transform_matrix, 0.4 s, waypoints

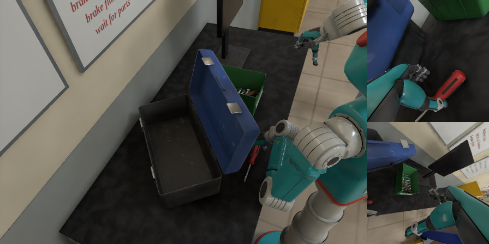R 251 41 1432, 0 0 -100, 100 0 0, 63, tips 10 -8 81, 14 69 82, 3 70 83, -8 70 80, -19 69 68. L 257 140 1059, 4 3 -100, -71 -71 -5, 51, tips 10 -1 82, 14 -61 83, 3 -61 83, -9 -61 80, -18 -62 71. Camera -214 512 1902, 62 -15 -77, -34 -93 -9
right matrix: 0.000 1.000 -0.002 0.251 1.000 0.000 -0.002 0.041 -0.002 -0.002 -1.000 1.432; gripper: 0.063; thumb: 0.010 -0.008 0.081; index: 0.014 0.069 0.082; middle: 0.003 0.070 0.083; ring: -0.008 0.070 0.080; little: -0.019 0.069 0.068
left matrix: 0.706 -0.707 0.040 0.257 -0.708 -0.705 0.032 0.140 0.006 -0.050 -0.999 1.059; gripper: 0.051; thumb: 0.010 -0.001 0.082; index: 0.014 -0.061 0.083; middle: 0.003 -0.061 0.083; ring: -0.009 -0.061 0.080; little: -0.018 -0.062 0.071

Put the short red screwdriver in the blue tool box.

right matrix: 0.000 1.000 -0.001 0.252 1.000 0.000 -0.001 0.041 -0.001 -0.001 -1.000 1.432
left matrix: 0.706 -0.707 0.040 0.259 -0.708 -0.705 0.031 0.139 0.006 -0.050 -0.999 1.058; gripper: 0.050; ring: -0.008 -0.061 0.080
